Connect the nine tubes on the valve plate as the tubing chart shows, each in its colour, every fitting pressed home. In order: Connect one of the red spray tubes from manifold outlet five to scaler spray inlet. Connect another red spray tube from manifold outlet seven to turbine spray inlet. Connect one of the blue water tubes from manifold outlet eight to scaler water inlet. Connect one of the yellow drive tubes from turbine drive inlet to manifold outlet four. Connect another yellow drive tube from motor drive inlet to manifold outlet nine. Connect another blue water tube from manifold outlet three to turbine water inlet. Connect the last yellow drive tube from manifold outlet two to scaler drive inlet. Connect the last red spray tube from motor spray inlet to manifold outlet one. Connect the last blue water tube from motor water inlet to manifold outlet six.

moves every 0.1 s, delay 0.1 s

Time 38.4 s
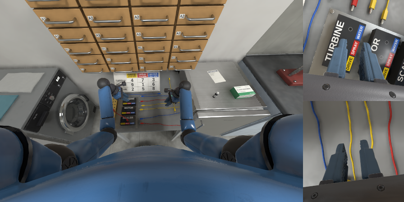C560 R529685351458591493489502599024e552650276 L451678357545589507521497402024e437647278

hold
hold
R506502503500500497500 L505501500500500503500
R510502506501501494500 L508502500499501506500
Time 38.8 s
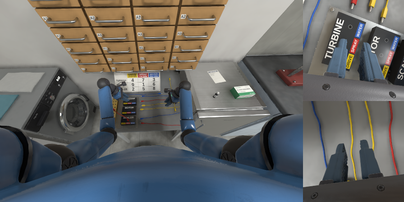C560 R530685351459591493489502599024e553650277 L451678357546589507521497402024e438647279

R515502509502501491500 L512502500498502509500
R521503511502501487500 L517503501498502512500
R525503514501501485500 L521506503499503515500
R526503515501501484500 L522509504498503516500
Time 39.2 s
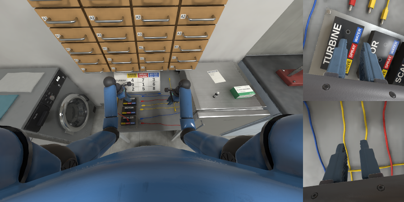C559 R537686355472596496491502600024e553649279 L457679358533594504519498402024e442647280

R527503515502501483500 L523511505498503516500
R527504516502501483500 L522511505498504516500
R527505517502501484500 L521511506499504516500
R527506518503501484500 L521512506499503516500
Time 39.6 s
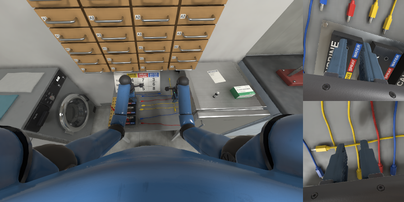C560 R548688362496600498493502600024e552647284 L466684360509600500514499401024e450645284

R526506518502501484500 L520512507499503515500
R523504517502501485500 L518511507499503513500
R519502515502501488500 L516510506500503511500
R516501513501501490500 L514508505501502509500
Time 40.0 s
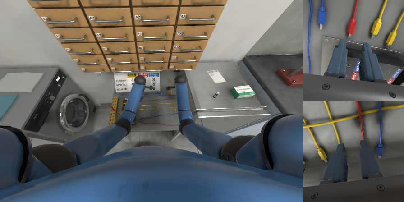C560 R560691369519598500494501600024e551644290 L475689363486599498509500400024e459641289

R512500510501501492500 L511505504500501507500
R508500508501501494500 L507503503500501505500
R505500504 L504502501500501503500
hold
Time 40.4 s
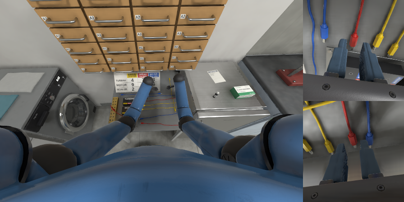C560 R565691375532595501496500600024e550642294 L480692365474597499506501400024e465637293

hold
hold
hold
hold
L499499500
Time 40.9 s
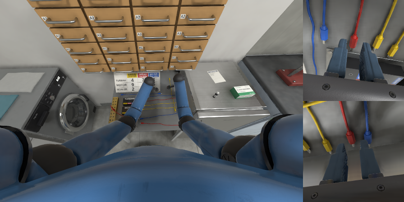C560 R566691375532595501496500600024e551642294 L480692365474596499506501400024e465638293

R499500500
hold
hold
hold
R499506498500498501500 L500507499500499500500
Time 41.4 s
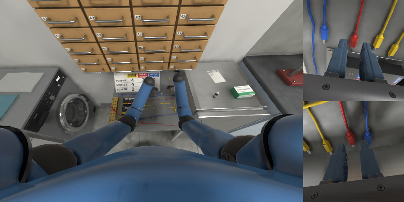C560 R565691375532595501496500600024e550642294 L480692365474596499506501400024e465638293

R498513497500497502500 L499513499500498501500
R499515497 L499514499
R499514498500499501500 L500513499
R499510499 L500510499
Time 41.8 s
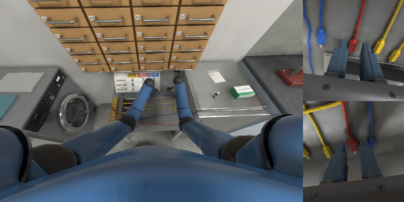C560 R565696374530595502493500600024e551643292 L480697364473596498508501400024e465638293

R500507499 L499506500
hold
hold
hold
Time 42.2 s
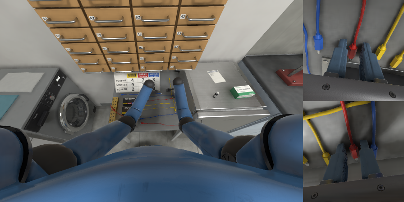C559 R565699374530596502493500600023e551643293 L480699365473596499508501400024e465638293

R500501500500500500476 L499502500500500500476
hold
hold
hold
